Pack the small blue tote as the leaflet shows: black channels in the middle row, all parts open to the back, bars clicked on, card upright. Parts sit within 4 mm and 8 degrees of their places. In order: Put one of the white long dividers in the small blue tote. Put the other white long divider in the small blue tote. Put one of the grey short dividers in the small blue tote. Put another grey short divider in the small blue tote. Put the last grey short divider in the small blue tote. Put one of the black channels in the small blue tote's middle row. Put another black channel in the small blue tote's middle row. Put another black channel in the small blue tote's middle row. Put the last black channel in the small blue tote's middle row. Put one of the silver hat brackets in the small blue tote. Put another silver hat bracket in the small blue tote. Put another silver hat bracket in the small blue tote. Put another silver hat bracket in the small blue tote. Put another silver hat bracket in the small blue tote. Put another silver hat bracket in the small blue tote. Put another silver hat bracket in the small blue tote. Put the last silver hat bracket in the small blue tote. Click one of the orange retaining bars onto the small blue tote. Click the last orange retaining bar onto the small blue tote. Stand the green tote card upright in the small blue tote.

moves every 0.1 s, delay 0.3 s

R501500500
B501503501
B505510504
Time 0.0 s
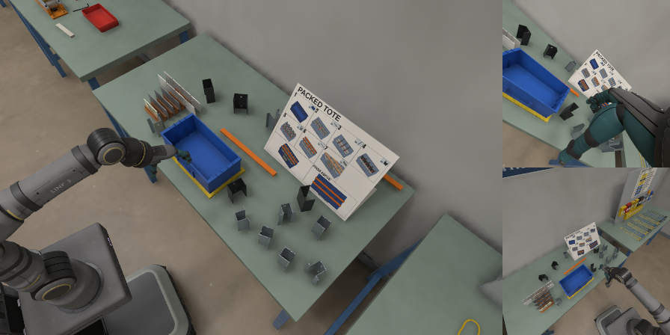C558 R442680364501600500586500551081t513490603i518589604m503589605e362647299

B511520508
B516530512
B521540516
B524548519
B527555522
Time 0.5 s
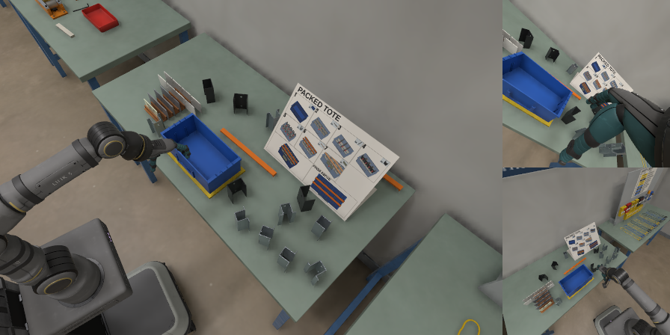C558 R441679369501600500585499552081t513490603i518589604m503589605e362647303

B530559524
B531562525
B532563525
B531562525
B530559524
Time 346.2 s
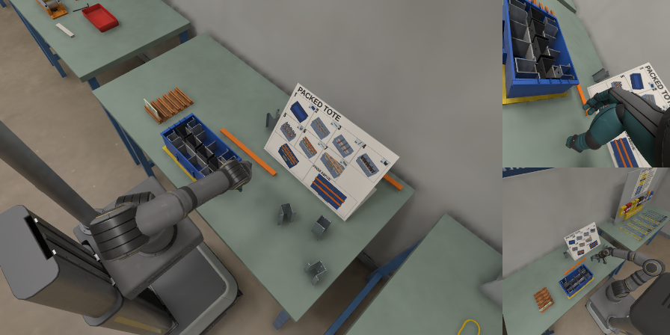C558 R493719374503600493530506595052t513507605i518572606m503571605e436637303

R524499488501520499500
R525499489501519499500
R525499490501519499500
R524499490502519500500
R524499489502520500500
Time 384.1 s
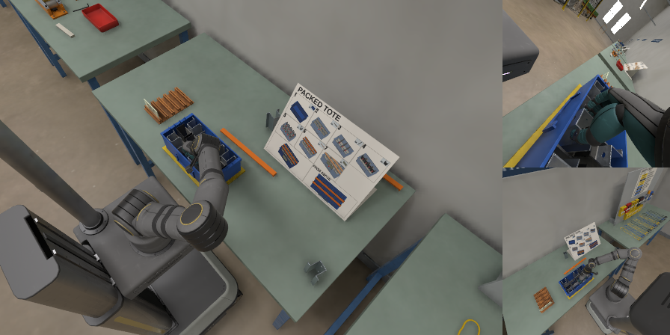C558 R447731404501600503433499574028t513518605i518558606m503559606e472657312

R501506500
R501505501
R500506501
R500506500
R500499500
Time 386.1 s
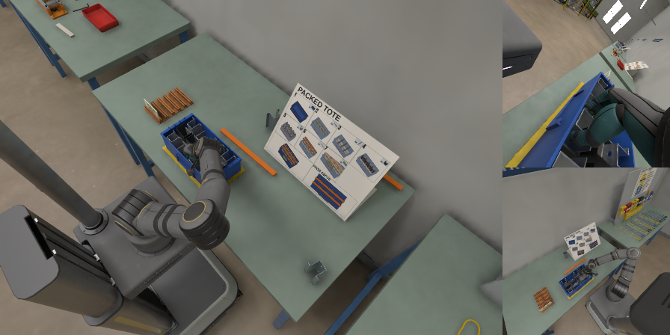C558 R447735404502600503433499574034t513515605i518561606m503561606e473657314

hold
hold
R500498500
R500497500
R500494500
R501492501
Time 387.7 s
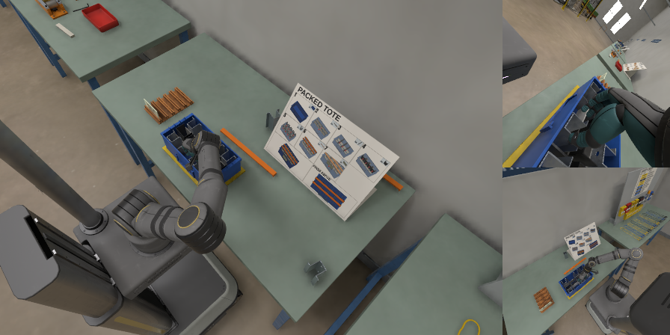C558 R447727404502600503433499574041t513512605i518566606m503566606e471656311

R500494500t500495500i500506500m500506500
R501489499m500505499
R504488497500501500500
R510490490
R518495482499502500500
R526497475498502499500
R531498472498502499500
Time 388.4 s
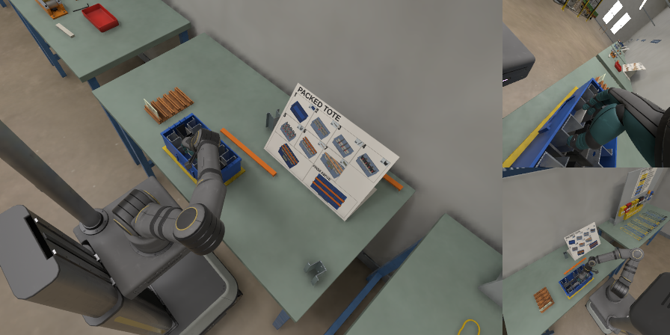C558 R447725404502600503433499574051t513508605i518571606m503571605e470656310

R534499470498502499500
R534500469498502499500
R533500469497502499500e487510478
R532500470497502499500e488509481
R532499471497502499500e489508484
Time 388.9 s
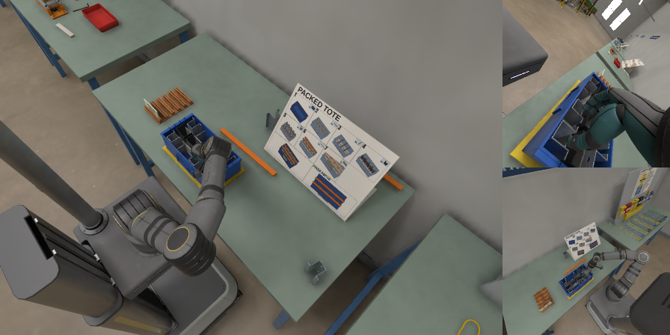C558 R458723393503600502436500577052t513507605i518572606m503572605e465659299

R532499471497503498500e489505486
R532500471
R533501472497502498500
R535501472497502499500
R535500471497503499500
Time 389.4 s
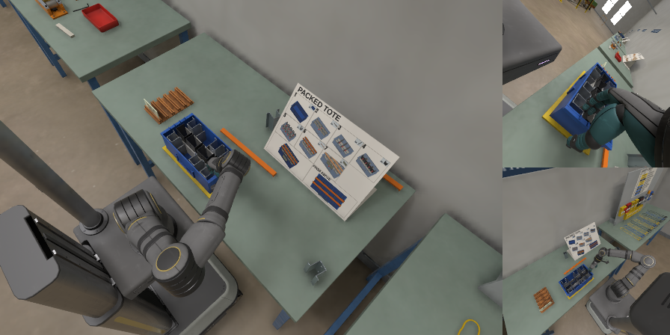C558 R472722379504600498438504579052t513507605i518572606m503572605e460663290

R534499471497503499500
R533499471
R534500470497502498500
R534500470498502498500
R534500468497503498500
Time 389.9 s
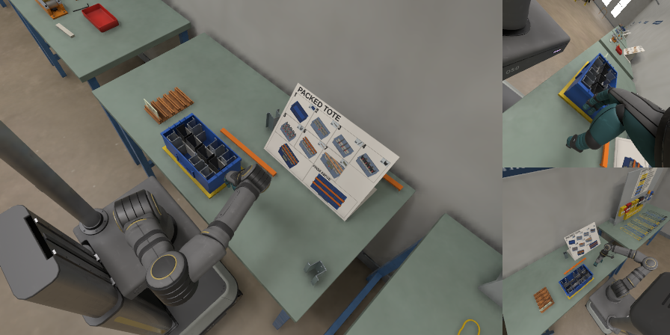C558 R487723366506600495441508581052t513507605i518572606m503572605e457665287

R534500468
R533500468497502499500e505507500
R533500470497502499500
R532501470497503498500
R532501470
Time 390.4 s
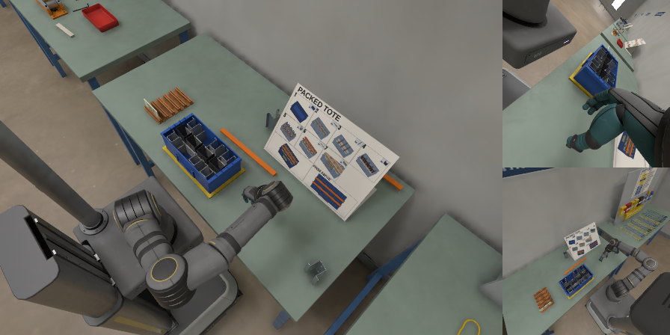C558 R500723353507599492444511582052t513507605i518572606m503572605e457666286

R533501471497502498500
R534500472497502499500
R534500471497503499500
R534501469497503499500e513499513
R533500469497502498500e514499514
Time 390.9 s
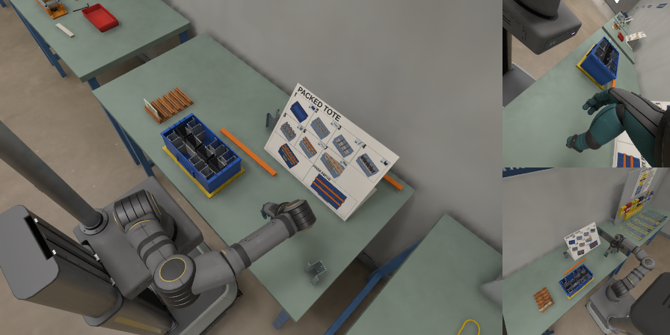C558 R516723338509599488447515584052t513507605i518572606m503572605e460669287

R533499471497502498500e516501516
R532499472498502498500
R532500472498502498500
R533501471497502498500e523509525
R533501472497502498500e526512532
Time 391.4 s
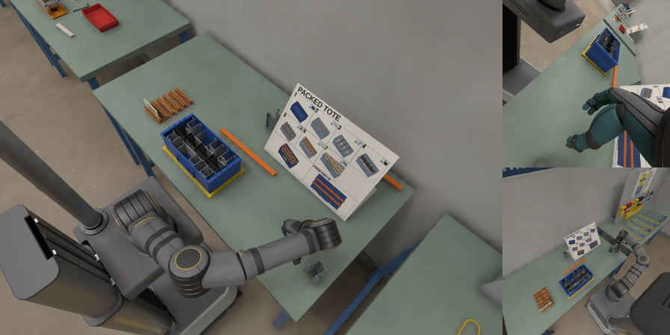C558 R529723326510598484450518585052t513507605i518572606m503572605e467670293

R529502477497502498500
R522504483498502499500
R513509490
R507513495
R502512498
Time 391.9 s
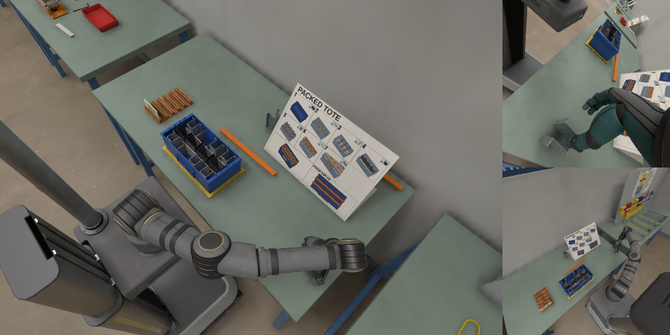C558 R545723312511598481454522586052t513507605i518572606m503572605e477676304

R501508500
hold
R500502501
hold
hold
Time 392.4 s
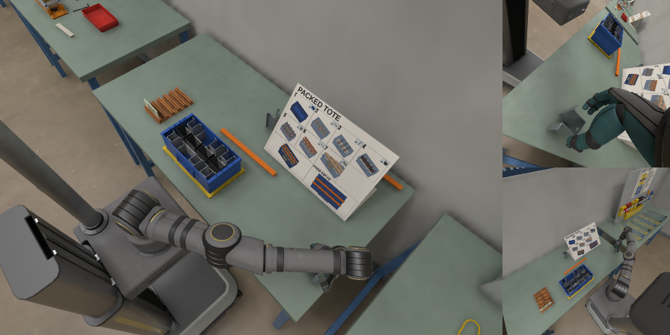C558 R548728308511597480455523586052t513507605i518572606m503572605e481681310

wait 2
R500500500
R499502500
R499505501
R499508501500501500500
R500511502
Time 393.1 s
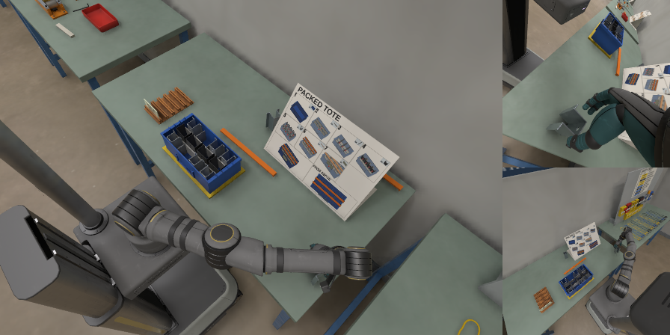C558 R548728309511597480455523586052t513507605i518572606m503572605e481681309

R500513502499502500500
R500511501
R499509500e497497496
R499506500
R500504500
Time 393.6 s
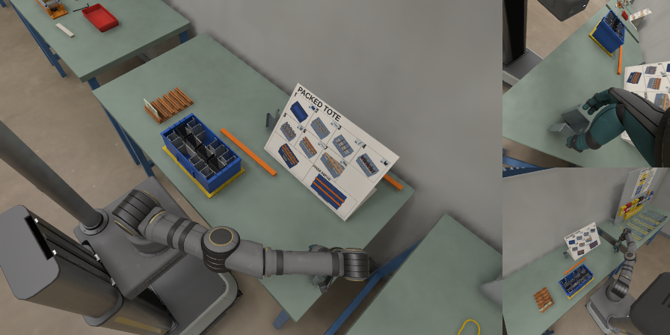C558 R548732309511597479456523587052t513507605i518572606m503572605e480682307

hold
hold
hold
hold
hold
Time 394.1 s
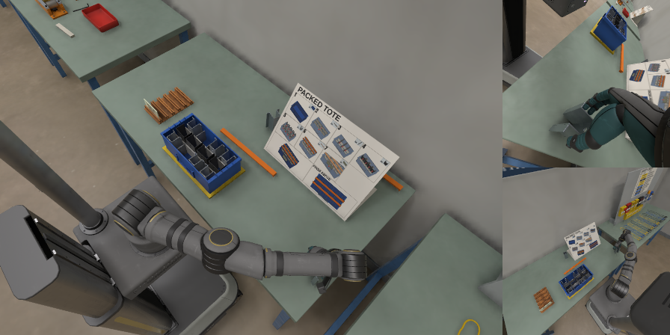C558 R548735309511597479457524587052t513507605i518572606m503572605e480681307

R499500501
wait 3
Rt500502499i500499499m500497500
Rt500504499i500497499m500495500
Rt500504500i500496500
Rt500505500i500494500m500495500
Rt500505500m500495500
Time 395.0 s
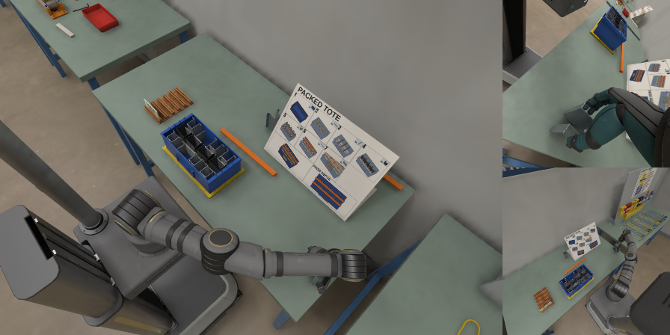C558 R548735309511597479457524587051t513508605i518571606m503571605e479681306

Ri500495500m500495500
Rt500504500i500495500m500495500
Rt500499500i500495500m500495500
R500499501i500495500m500496500
Ri500495500m500495500
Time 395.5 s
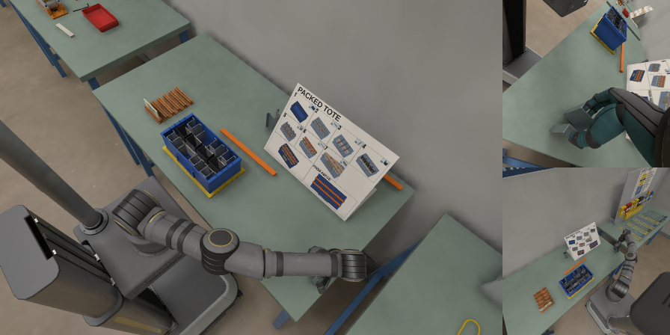C558 R548735309511597479457524587037t513514604i518564605m503563605e479681306

Ri500495500m500501500
Rt500506500i500499500m500500499
Rt501514498i499495498m500498499
Rt501521496i499491497m500494498
Ri499489497
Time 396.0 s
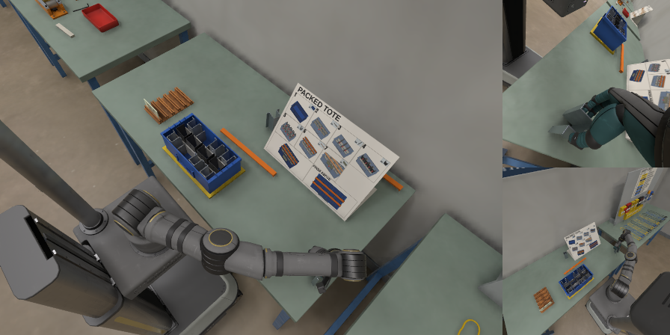C558 R548735309511597479456524587034t513512604i518558605m503558605e479681306

Rt502519496i500487497m500493498
Rm500492498
R499497500
R499493501
R498488502500501499500
R498483505
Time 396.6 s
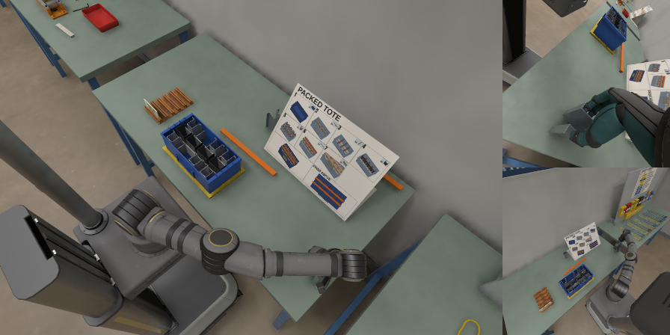C558 R548735309511597479456524587030t513516604i518558605m503558605e479681306

R495479508500504500500
R493477513500507500500
R489477521500512500500
R485479528500516500500
R482481533501519500500
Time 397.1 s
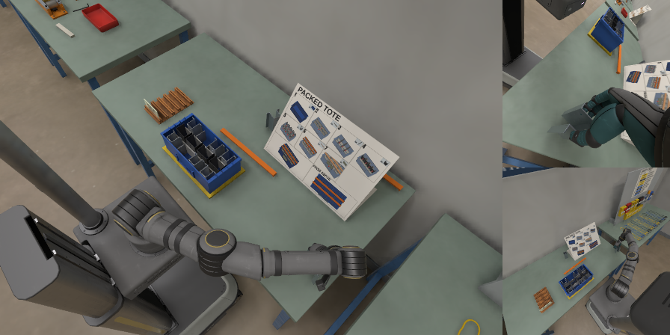C558 R547730310511597479458524587030t513515604i518558605m503558605e478678304

R481482534501521500500
R481482535501521500500e478471493
R483483535501521500500e479472498
R483483535501520500500e481473502
R483483535501520500500e481474503
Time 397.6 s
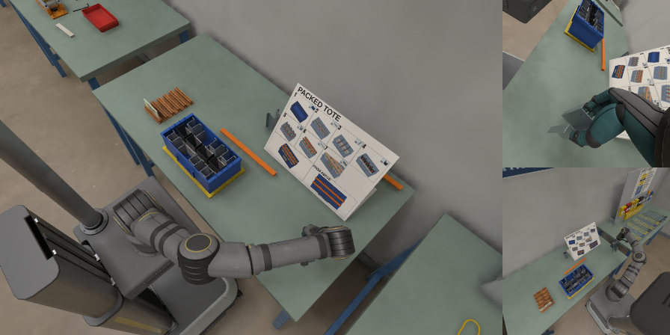C558 R540721322506597476480524595030t513516604i518558605m503558605e469666298

R483483535501520500500e481473506
R483483534501521500500
R482485532501521500500
R480486531501520500500
R479487531501520500500
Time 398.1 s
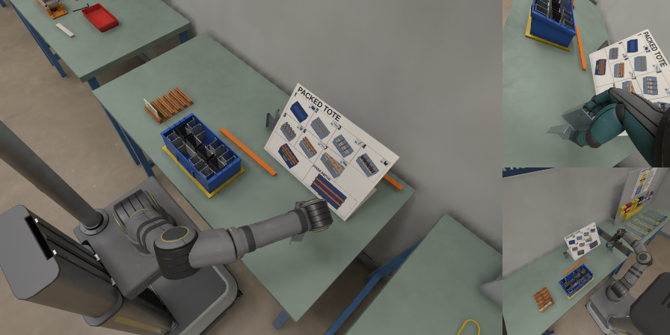C558 R533714337499597476511524597030t513516604i518558605m503558605e460654298

R479487531501520500500t500519496
R479489531501521500500
R479491530501520500500
R478493530501520500500
R478494529501520500500
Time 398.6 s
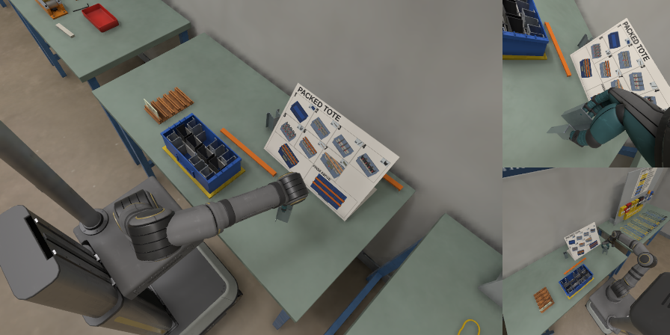C558 R524708351492597479540522589030t513516604i518558605m503558605e450642304

R477494528501521500500
R477494527501520500500
R477494527500520500500
R477496527500520500500
R476496527500521500500
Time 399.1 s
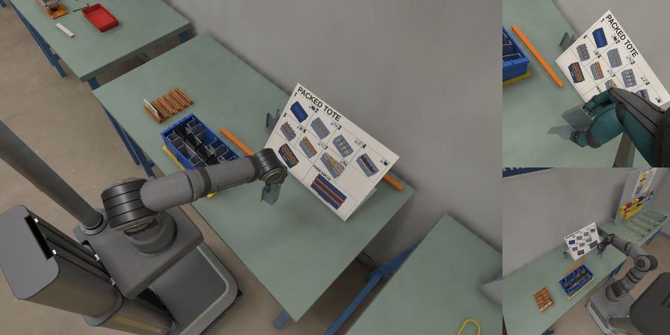C558 R514705364486598484566521572030t512516604i518558605m503558605e439632316

R476495526501520500500
R475494526501520500500t502519496
R473494526500520500500
R472495525500521500500
R470497523500521500500
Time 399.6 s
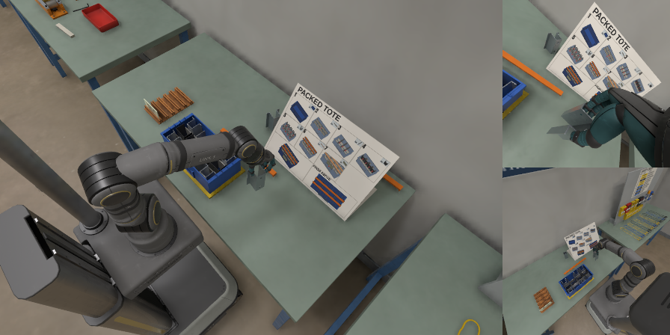C558 R503703376483598489585521548030t512516604i518558605m503558605e429628325

R471499521500521500500
R470500519500520500500
R470500518500520500500
R469499518500520500500
R468500518500521500500
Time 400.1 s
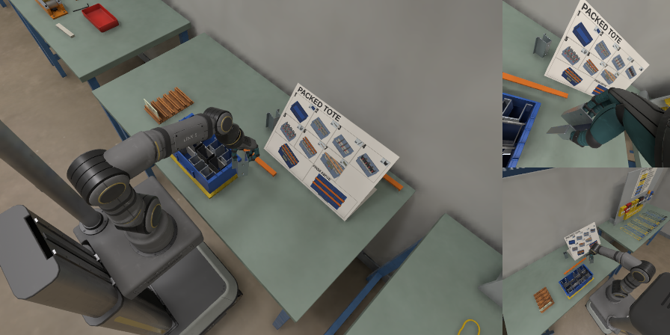C558 R490701387481598495596520519030t512516604i518558605m503558605e425627326

R467501519501521500500
R467502518501521500500
R467502518500521500500
R468501517500520500500
R469500518500520500500
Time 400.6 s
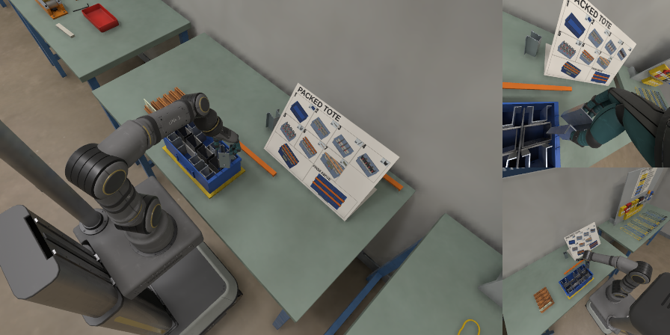C558 R476702396481598501597519489029t512516604i518558605m503558605e424627330

R469499518500520500500
R469499518500521501500
R468501519500521501500
R469503520500520500500
R469503520500520500500t503519496
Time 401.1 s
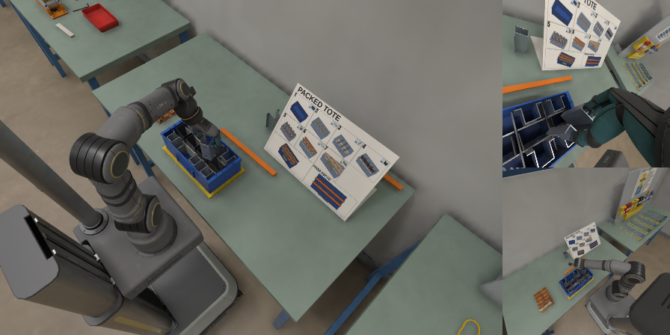C558 R462702404483598507589519459029t512516604i518558605m503558605e424627337

R470502519500519500500
R473503517500515500500
R476505515500510500500
R480507512
R484508509
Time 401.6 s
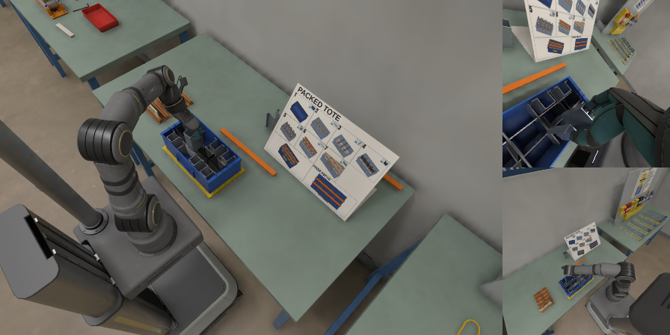C558 R448703413486598512572518434029t513516604i518558605m503558605e423628349

R489507505
R493504503
hold
hold
hold
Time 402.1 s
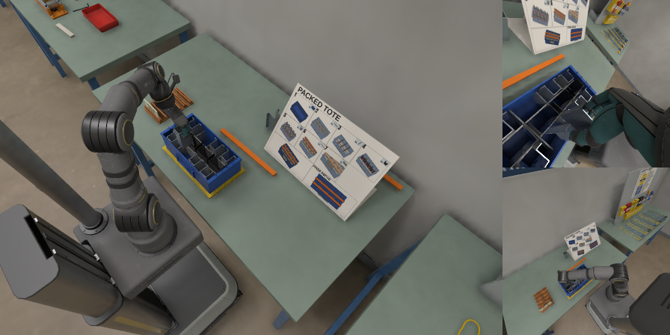C558 R439706418488598513566518427029t513516604i518558605m503558605e422630355

hold
hold
R502499499t500519495
hold
hold
R502499499
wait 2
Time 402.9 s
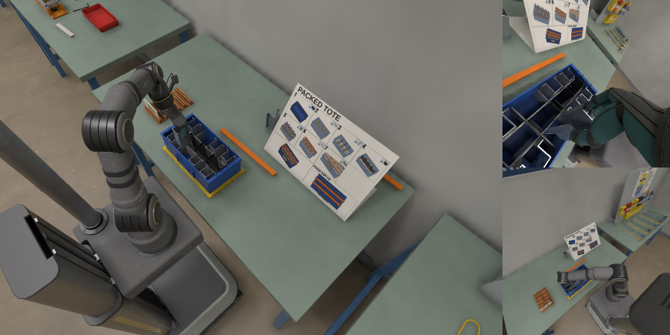C558 R438707419487598513566518427029t513516604i518558605m503558605e422630356

R500500499
R499501498499500500500
R498503497498500500500
R499505497497500500500
R500508498
R500509498
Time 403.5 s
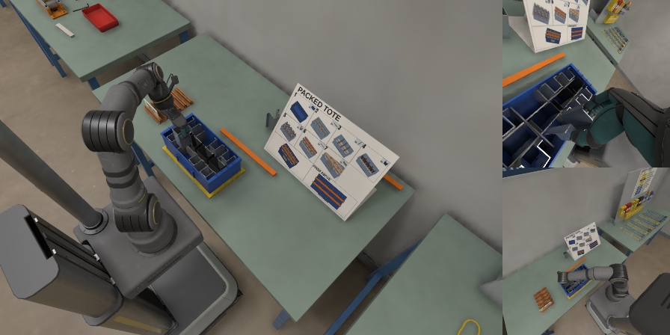C558 R438707419487598513566518427029t512516604i518558605m503558605e422630356

R500510498
R500510498
R501511499
R502511500
R502510500
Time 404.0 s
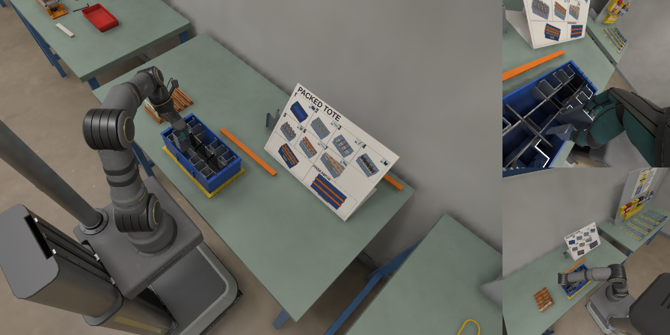C558 R437711418488599511566516427029t512516604i518558605m503558605e422630357

R501509500
R500507500e496501504
R500504500
hold
hold
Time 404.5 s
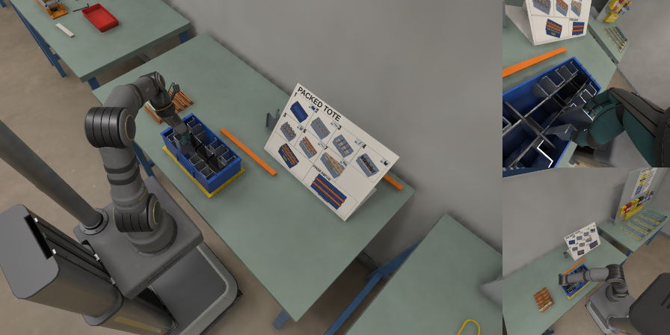C558 R437716418488599511566516427029t512516604i518558605m503558605e422631359

hold
R501501499
R502503499
R502505499
R502505499
R501505499
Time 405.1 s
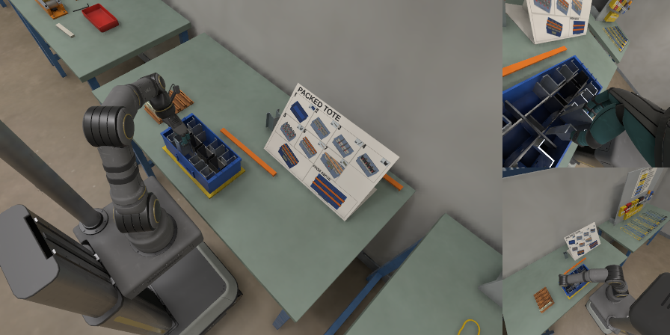C558 R437718418488599511566516427029t512516604i518558605m503558605e421631360

R501505499
R501505499
R501504499
R501504499t502519496i499488496m501492497
R501504499
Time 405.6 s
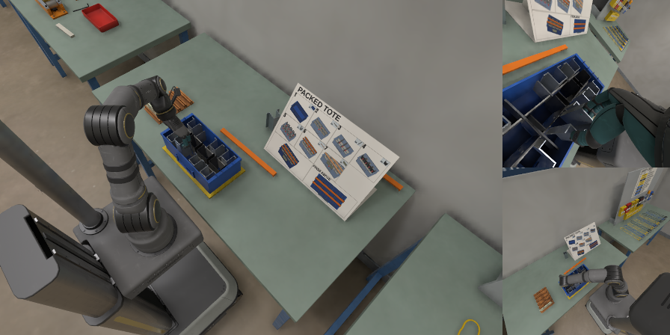C558 R437720418488599511566516427029t512516604i518558605m503558605e421631361

R501505499
R500506499
R500506499
R501506500
R502506499
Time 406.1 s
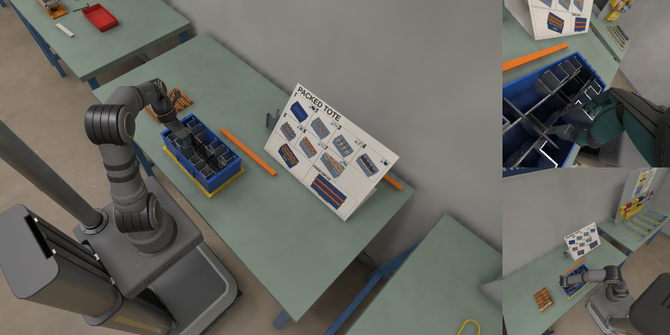C558 R437723417488599510566516427029t513516604i518557605m504558605e421632362

R502505499
R501505499
R501505499
R501505500
R501505500
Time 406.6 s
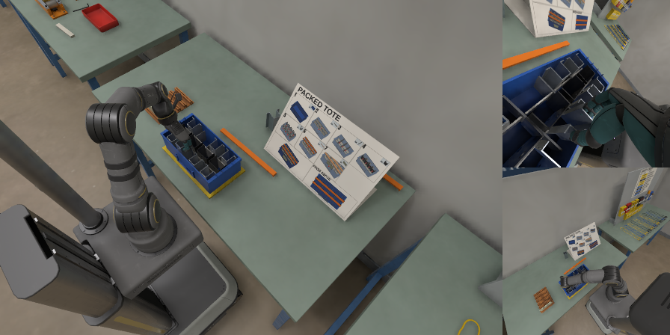C558 R437726417488599510566516427029t513516604i518557605m504558605e421632363

R501505501
R501505500
R501505500
R501505499
R501505499
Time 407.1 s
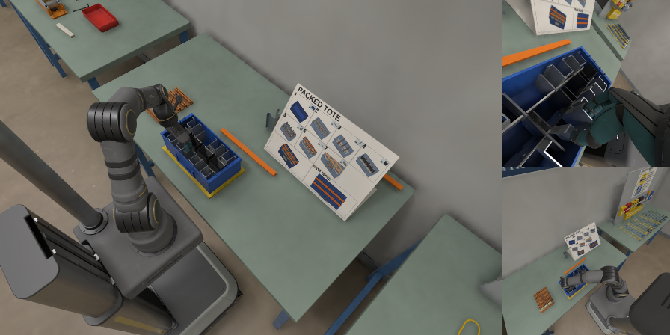C558 R437728417488599510566516427029t513516604i518557605m504558605e420633365

R501505499
R501505499
R501505499
R501505499
R501505500
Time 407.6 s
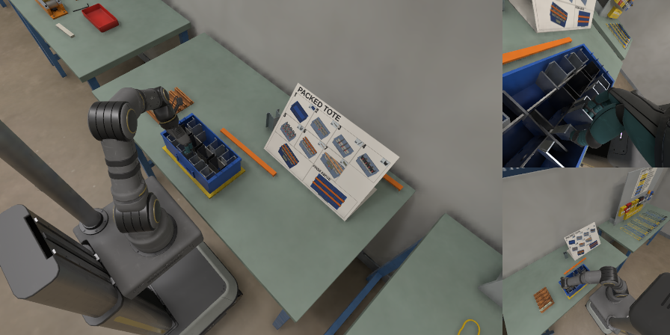C558 R437731417488599510566516427029t513516604i518557605m504558605e420634366

R500505500
R500505500
R500504499
R501499499
hold
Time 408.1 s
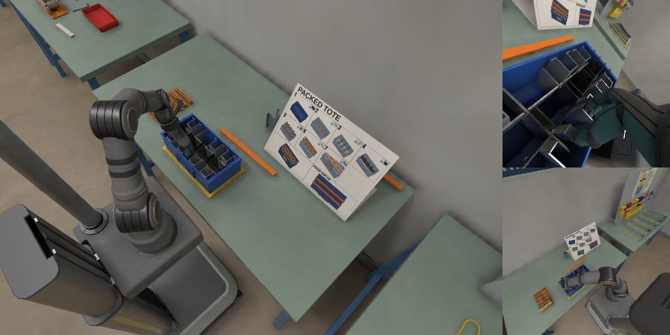C558 R437734417488599510566516427029t513516604i518557605m504558605e420635368

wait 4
Rt501519496i499490498m500493498
R501500500t500509499i500495499m500497499
Rt500499500i501500500m500500499
Ri500501500m500501500
Rt500499500i500501500m500502500
Rt500498500i500502500m500502500
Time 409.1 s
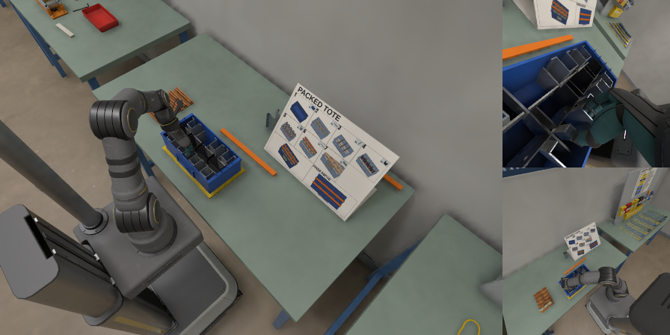C558 R437734417488599511566516427030t513515605i518558605m504558605e420635368

Rt500497500i500503500m500503500
Rt500496500i500504500m500503500
Rt500499500i500504500m500504500
Rt500501500i500503500m500504500
Rt500502500i500502500
Rt500502500
hold
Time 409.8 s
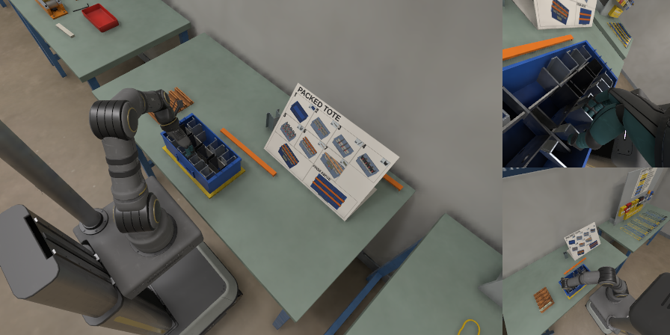C558 R437734417488599511566516427040t513510605i518563605m504563605e420635368

Ri500501500
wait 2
R501498500
R501496500
R501493500
R501491500
R501488499
R502487499
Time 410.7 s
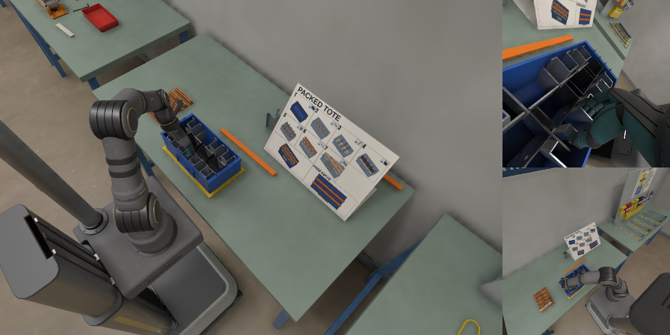C558 R437734417488599511566516427040t513513605i518566605m503566605e420635368

R502485499
R502486500
R501490500
R501495500
hold
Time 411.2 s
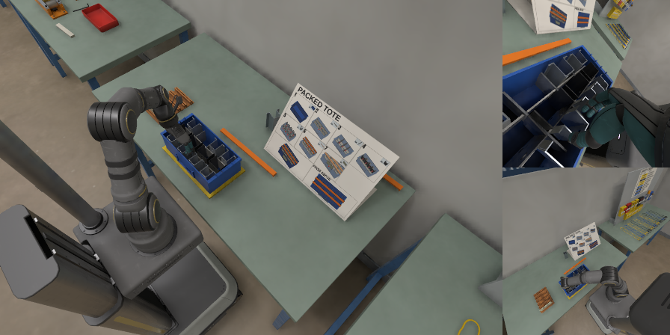C558 R437729417488599511566516427040t513513605i518566605m503566605e420633365

hold
hold
R501497499t499495500i500506500m500506501
R502494499
R504490499m500505500
R506488500499498500500
